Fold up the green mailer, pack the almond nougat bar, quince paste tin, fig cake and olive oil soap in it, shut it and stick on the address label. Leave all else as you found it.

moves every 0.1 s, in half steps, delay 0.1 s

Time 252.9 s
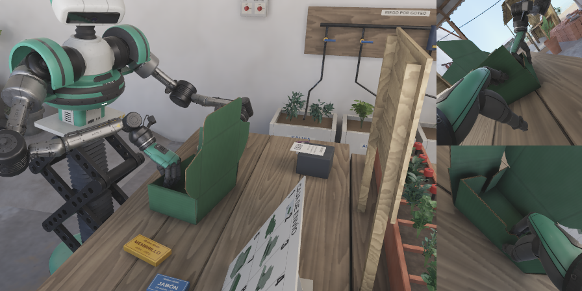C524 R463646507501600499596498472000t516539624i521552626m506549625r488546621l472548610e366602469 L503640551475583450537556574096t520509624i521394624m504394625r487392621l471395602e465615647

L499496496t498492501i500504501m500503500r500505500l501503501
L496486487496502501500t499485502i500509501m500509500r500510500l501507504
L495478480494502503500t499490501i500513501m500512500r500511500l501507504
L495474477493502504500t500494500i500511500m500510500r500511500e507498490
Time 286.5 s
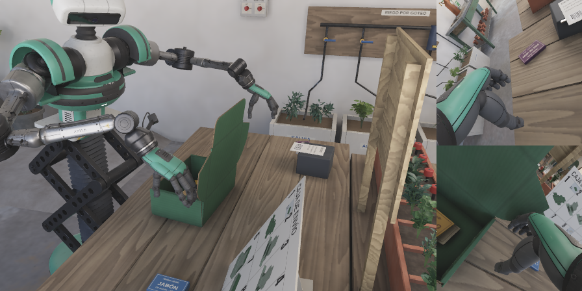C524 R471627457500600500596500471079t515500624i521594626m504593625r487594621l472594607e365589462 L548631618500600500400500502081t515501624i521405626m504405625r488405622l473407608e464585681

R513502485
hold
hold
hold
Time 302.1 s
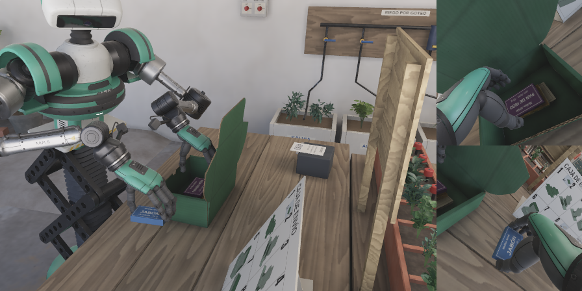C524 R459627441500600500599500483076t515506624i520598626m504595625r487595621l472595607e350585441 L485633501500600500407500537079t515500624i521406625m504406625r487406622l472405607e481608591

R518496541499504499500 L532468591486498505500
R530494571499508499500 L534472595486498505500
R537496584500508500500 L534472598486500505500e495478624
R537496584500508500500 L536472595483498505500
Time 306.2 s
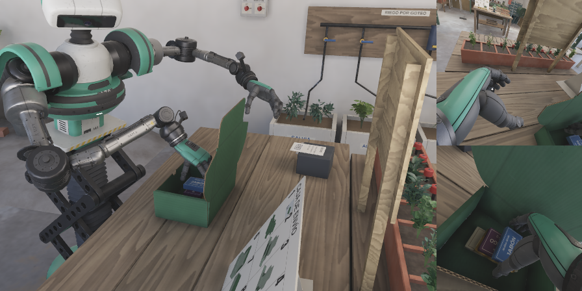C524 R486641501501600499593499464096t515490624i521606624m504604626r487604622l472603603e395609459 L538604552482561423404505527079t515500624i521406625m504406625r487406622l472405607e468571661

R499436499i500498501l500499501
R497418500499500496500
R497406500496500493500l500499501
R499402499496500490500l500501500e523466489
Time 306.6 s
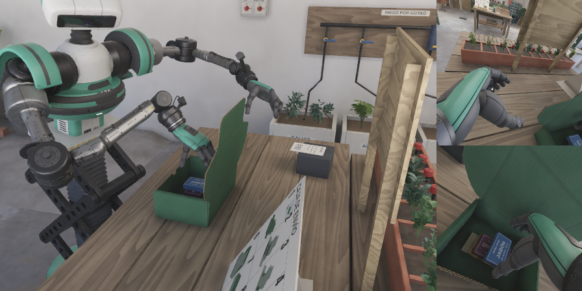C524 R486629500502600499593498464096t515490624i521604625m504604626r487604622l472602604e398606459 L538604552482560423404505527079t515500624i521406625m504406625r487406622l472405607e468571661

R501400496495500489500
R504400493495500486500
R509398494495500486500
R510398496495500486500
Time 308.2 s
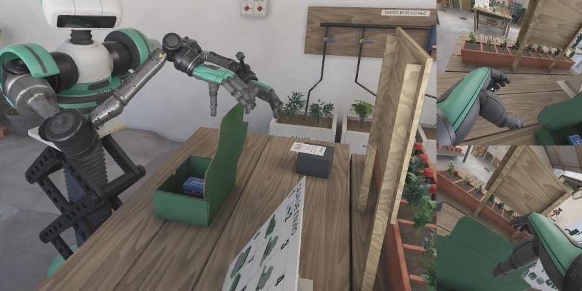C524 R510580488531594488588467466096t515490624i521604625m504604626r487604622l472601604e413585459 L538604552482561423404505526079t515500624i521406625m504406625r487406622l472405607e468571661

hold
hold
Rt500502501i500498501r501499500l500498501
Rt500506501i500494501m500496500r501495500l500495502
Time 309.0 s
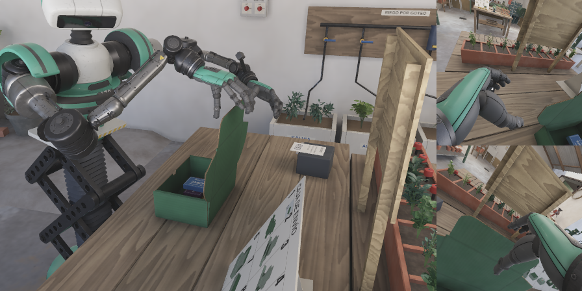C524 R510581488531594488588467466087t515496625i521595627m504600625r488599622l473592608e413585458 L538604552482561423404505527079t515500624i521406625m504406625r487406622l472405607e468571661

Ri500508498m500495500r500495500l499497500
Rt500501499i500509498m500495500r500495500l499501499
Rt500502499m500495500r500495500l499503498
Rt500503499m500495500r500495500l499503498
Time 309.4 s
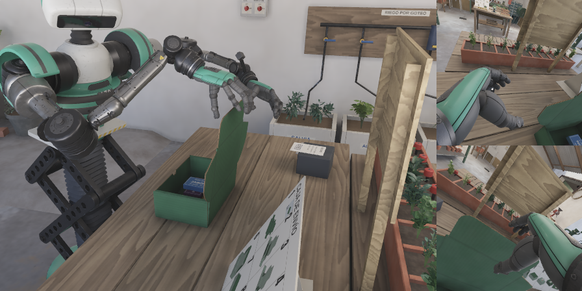C524 R510581488531594488588467466084t515498625i521601626m504593625r488592622l473583611e413585458 L538604552482561423404505527079t515500624i521406625m504406625r487406622l472405607e468571661

Rt499504500m500495500r500495500l499503498
Rt499506500m500495500r500495500l499508498
Rt500506500m500495500r500495500
Rt500505500m500495500r500495500
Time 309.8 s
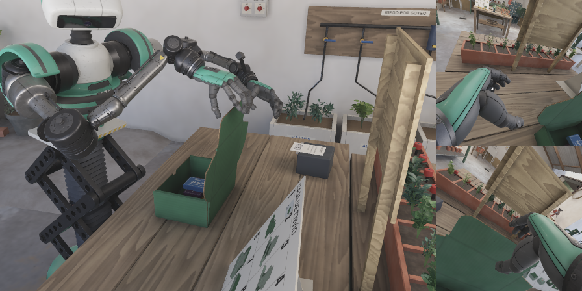C524 R510581488531594488588467466077t515502624i521602626m504587625r488586622l473584611e413585458 L538604552482561423404505527079t515500624i521406625m504406625r487406622l472405607e468571661

Rt500505500m500495500r500495500l500502499
Rt500505500m500495500r500495500
Rt500505500m500495500r500495500
Rt500505500m500495500r500495500
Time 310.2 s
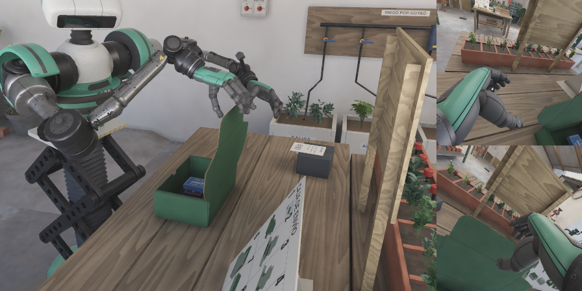C524 R510581488531594488588467466068t515509624i521602626m504581625r488580622l472590609e413585458 L538604552482561423404505527079t515500624i521406625m504406625r487406622l472405607e468571661

Rt500504500m500495500r500495500
Rt500504500m500495500r499495500
Rt500504500m500495500r499495500
Rm500495500r500495500
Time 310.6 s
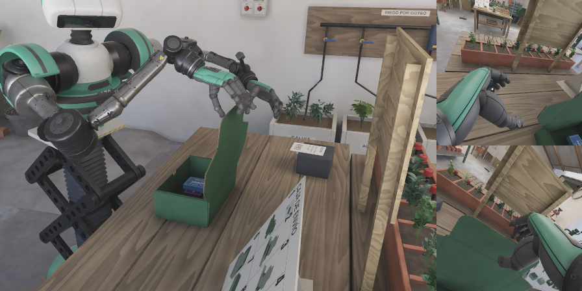C524 R510581488531594488588467466058t515514624i521602626m504574625r487572622l472590609e413585458 L538604552482561423404505527079t515500624i521406625m504406625r487406622l472405607e468571661

Rt500503500m500495500r500495500
Rt500503500m500495500r500495500
Rt500503500m500495500r500495500
Rt500503500m500495500r500495500
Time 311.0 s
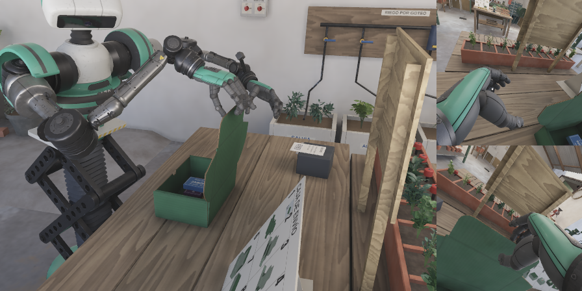C524 R510581488531594488588467466052t515518624i521602625m504568625r487567622l472590609e413585458 L538604552482560423404505527079t515500624i521406625m504406625r487406622l472405607e468571661

Rt500503500m500495500r500495500
Rt500503500m500495500r500495500
Rt500503500m500495500r500495500
Rt500503500m500495500r500495500
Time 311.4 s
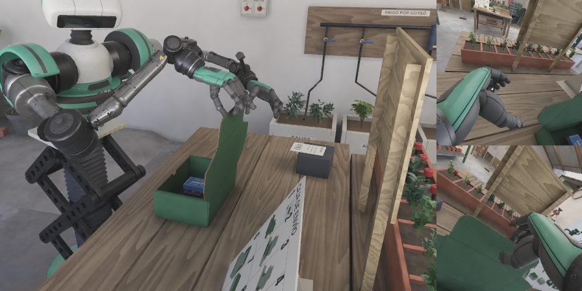C524 R510581488531594488588467466045t515522624i521602625m504561625r487560622l472590609e413585458 L538604552482560423404505527079t515500624i521406625m504406625r487406622l472405607e468571661

Rt500503500m500495500r500495500
Rt499503500m500495500r500495500
Rt499503500m500495500r500495500
Rt500503500m500495500
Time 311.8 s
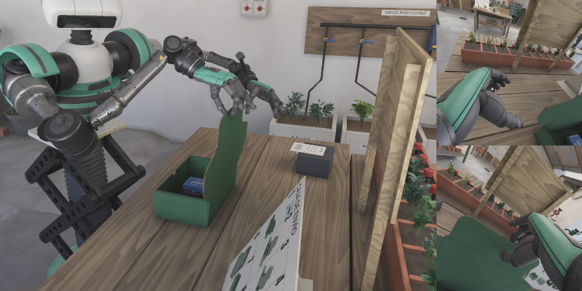C524 R510581488531594488588467466038t515525624i521602625m504555626r487553622l472590609e413585458 L538604552482561423404505527079t515500624i521406625m504406625r487406622l472405607e468571661

Rt500504500
Rt500504500
Rt500504500
Rt500503500
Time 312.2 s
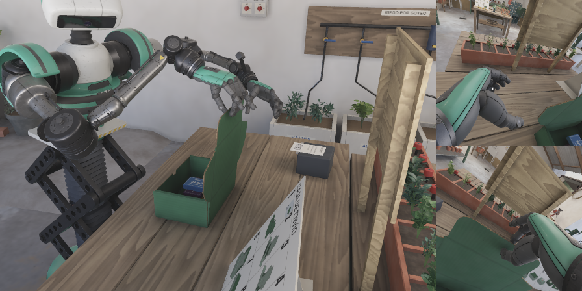C524 R510581488531594488588467466032t515530624i521602625m504550626r487551622l472590609e413585458 L538604552482561423404505527079t515500624i521406625m504406625r487406622l472405607e468571661

Rt500503500
Rt500504500
hold
Rt501506498i500498501m500498499r500521500l500498501
Rt502516494i500492502m500495497l500497501
Rt503525489i500486503m500492496
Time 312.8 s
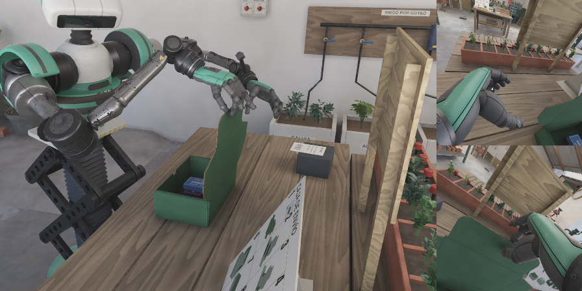C524 R510581488531594488588467466027t515534624i521602626m504551626r487556622l472590609e413585458 L538604552482560423404505527079t515500624i521406625m504406625r487406622l472405607e468571661

Rt502522490m500491495l501499500
Rt502518492i500492501m501487493r500498499
Rt502514494m502485492r500495499l500499500
Rm503484491l500499500
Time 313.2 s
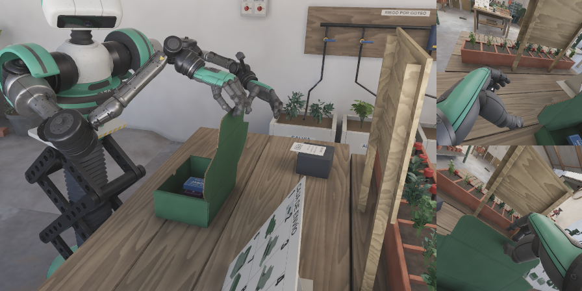C524 R510581488531594488588467466014t515542621i521588628m502553627r487572622l473587609e413585458 L538604552482560423404505527079t515500624i521406625m504406625r487406622l472405607e468571661

R500496500r500498500
Rt500514494r500502500
Rr500503500
Rl500499500
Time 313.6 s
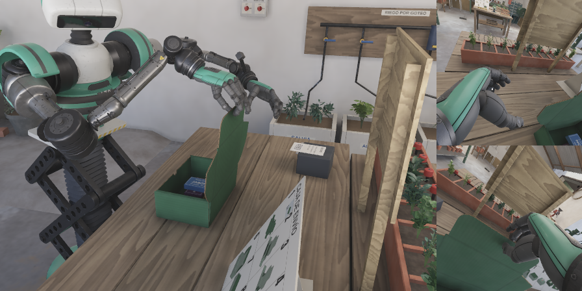C524 R510581488531594488588467466013t517541622i521586629m508553627r487568621l473586609e413585458 L538604552482561423404505527079t515500624i521406625m504406625r487406622l472405607e468571661

Rr500498500
R497496500499502496500t500519491i499496500m498483490r500497499
R493498501497502491500t501521490i499495500m498482489r500497499l500499500
R487502504495500486500r500501500
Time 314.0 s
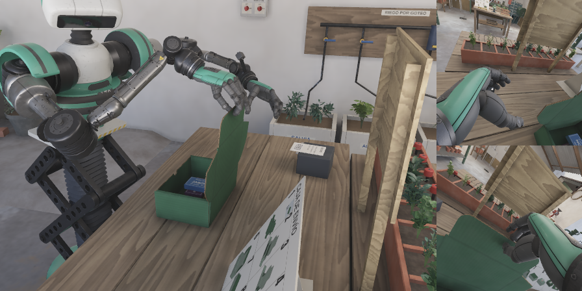C524 R510581488533594487587465466012t516542622i521584629m505553627r487567621l472585610e413585458 L538604552482561423404505526079t515500624i521406625m504406625r487406622l472405607e468571661

R486506505493500484500t503520491m502481489r500501501
R483504505493500484500i500499500m502480488r500500501l500499500
R481506507493502481500i500499500r500498500
R480506508492502480500m502478487r500499500
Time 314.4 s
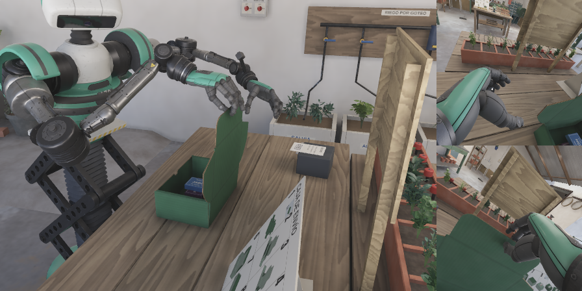C524 R508581489542589483583455468009t515543621i520581629m504554627r487568621l472584610e408589456 L538604552482560423404505527079t515500624i521406625m504406625r487406622l472405607e468571661

R481510510493500481500t502518492r500502500
R483514508493500481500
R481516507495502483500t502517492i500499500m502477485r500501500
R481520507495502483500t502516493m502476485r500496499l500499500
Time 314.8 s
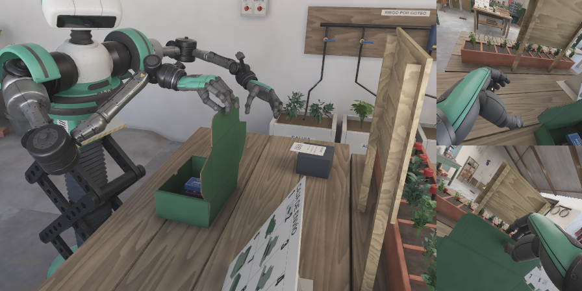C524 R504581490556580478575440471008t515545621i520580629m504555628r487569621l472584610e403593454 L538604553482560423404505527079t515500624i521406625m504406625r487406622l472405607e468571661

R481526507493502484500
R483528505495500486500
R491524503497500491500t502512494m502473484r500502501
hold
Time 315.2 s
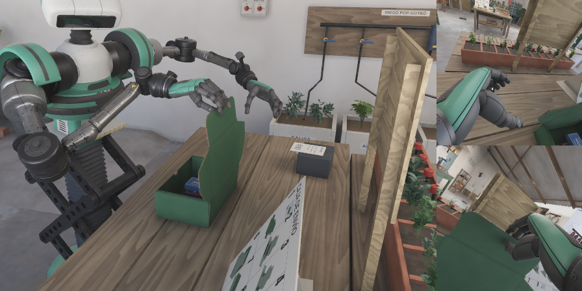C524 R500583492566571474566429475005t515548620i520580629m504557628r487565620l472582610e397598453 L538603553482560422404505527079t515500624i521406625m504406625r487406622l472405607e468571661

Rt501510496m502472483r500503501
hold
R504516499501502501500t501508497m502471482r501500500
R501516499497502491500e490506498
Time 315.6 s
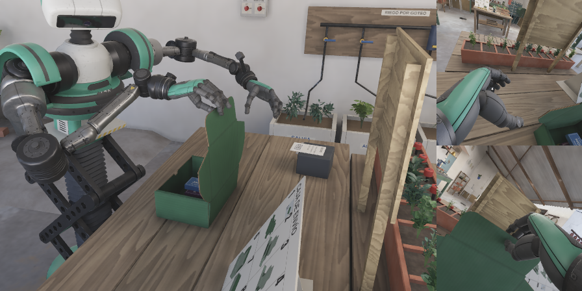C524 R500583492566570474565429475005t515548620i520580629m504557628r487568622l472583610e396598453 L538604553482560422404505527079t515500624i521406625m504406625r487406622l472405607e468571661

R501516499493502481500m502471481r500498499
R500516500491502476500
R500516500491502476500
R500516500492500474500
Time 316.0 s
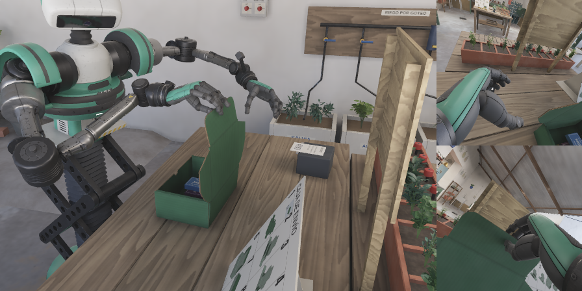C524 R500583492574560470556420478006t515548620i520580629m504557628r488567621l472582610e393600452 L538604553482560423404505527079t515500624i521406625m504406625r487406622l472405607e468571661

R500516500491500473500t502510496m503469480
R500516500489502474500
R500514500492502477500m503470480
R501510499495500486500
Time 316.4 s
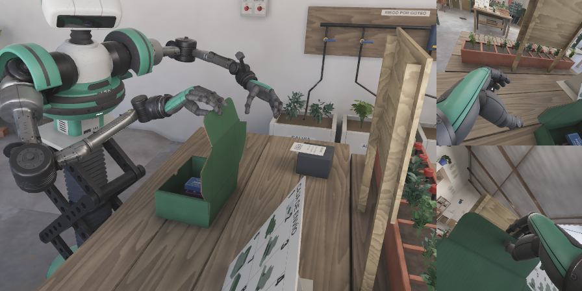C524 R499584492584543467540410485006t515547620i520580629m503557629r488567621l472582610e389605453 L538604553482560423404505527079t515500624i521406625m504406625r487406622l472405607e468571661

Rm503471481
hold
hold
R499508501m503470480r500499500e500500500
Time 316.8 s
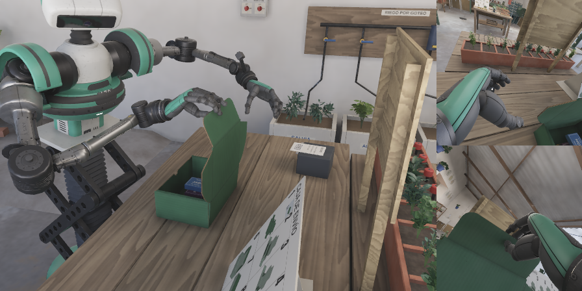C524 R499584492587537466535407487006t515547620i520580629m503557629r488567621l472582610e387606453 L538603552482561423404505527079t515500624i521406625m504406625r487406622l472405607e468571661

R496514504500502497500
R494518503499502496500 L500500500
R499522501499502496500
R499526501499502496500t502509496r500501500
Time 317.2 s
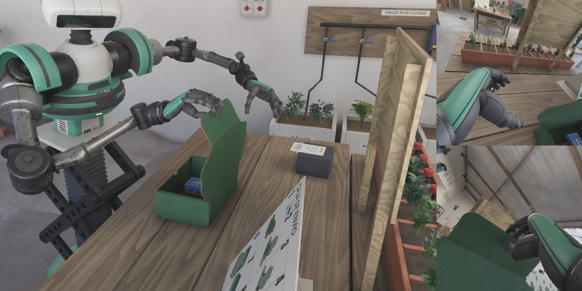C524 R497585493587535466532406488006t515547620i520580629m503557629r488566621l472582610e387607453 L538603553482560423404505527079t515500624i521406625m504406625r487406622l472405607e468571661

R499532501499500496500
R499536501499500496500
R500538500499500493500r500499500
R501536501499502493500
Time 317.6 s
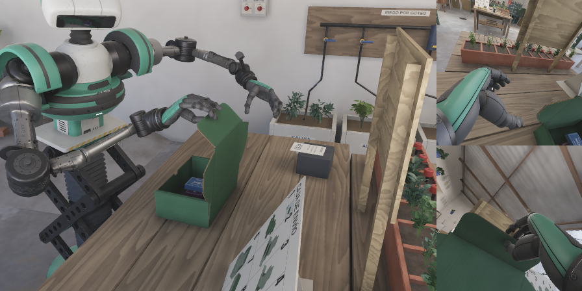C524 R496588494589530465528405490006t515547620i520580629m503556628r488567621l472582610e385608454 L537603553482561423404505527079t515500624i521406625m504406625r487406622l472405607e468571661

R501536501499502493500
R501534499499500493500t502512495r500501500e497506506
R501536499499500493500
R504536499499500493500
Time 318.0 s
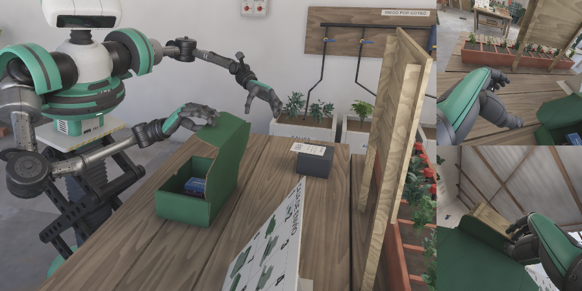C524 R496593494590523464522403492008t515544622i520580629m503555628r488566621l472582610e383611455 L538603553482561423404505527079t515500624i521406625m504406625r487406622l472405607e468571661

R504536499499502493500
R506532497497502494500t503516493r500498500
R506528497497500494500
R504520499
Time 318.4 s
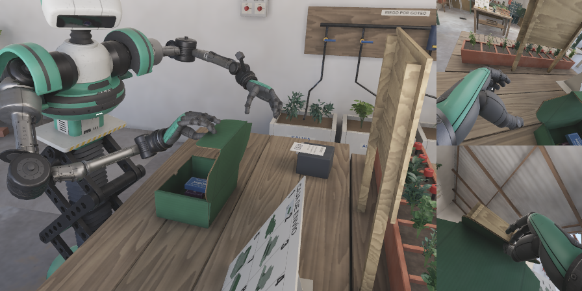C524 R496598494592517463516401495010t515541623i520580629m503555627r488567621l472582610e383612457 L538603553482561423404505526079t515500624i521406625m504406625r487406622l472405607e468571661

Rt502518492m503473482r500503501
hold
hold
R499496499504502504500t501510496m501486492r500500499
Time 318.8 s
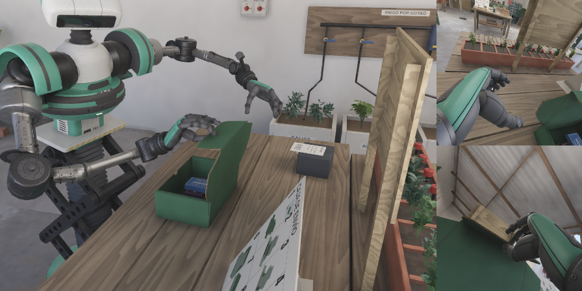C524 R496600494592514464513401496011t515541623i520580629m503555627r488568622l472582610e383613457 L538603553482561423404505527079t515500624i521406625m504406625r487406622l472405607e468571661

R497484500506500509500t501500500m500499500r500498499
R497476500507500510500t500499500i500501500m501501500r500499500l500501500
R500472497505502511500t501499500i500502501m502502500r500501500l500502500
R503470497505502511500t500498500i500503500m501501499r500502500l500502500
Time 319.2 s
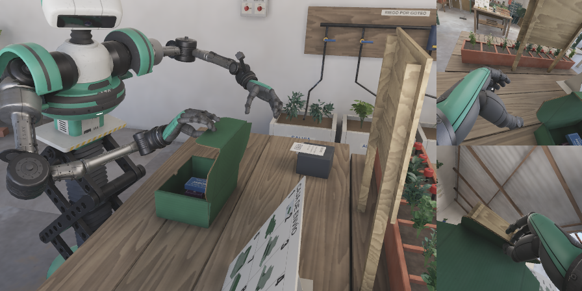C524 R496596494591520464518402493014t515540623i520580629m503557628r487567621l472583610e382612456 L538604553482560423404505526079t515500624i521406625m504406625r487406622l472405607e468571661

R501468496505500511500t500497500i500503500m500502499r500503500
R482464493506498509500t500485501i500511499m500511499r500509500l500508499e490480481
R461460482508498506500t500475501i500517497m501517498r500513500l500512497
R450468462515498505500t500477501i500516497m501518499r500512500
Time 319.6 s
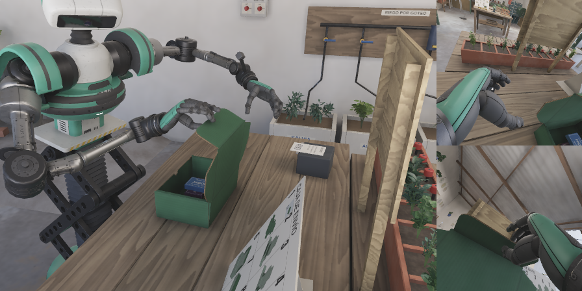C524 R494590493589528465526404489031t515530624i521590628m503564626r487574621l472590609e382610454 L538604553482560423404505527079t515500624i521406625m504406625r487406622l472405607e468571661

R452480441524496505500i501512497m500515499l500503499
R450492423531494506500t500494500i501509497m500510500l500499500e414450457
R452498413534492506500i500506498m500505500l500497501
R462502420535492508500l500497501
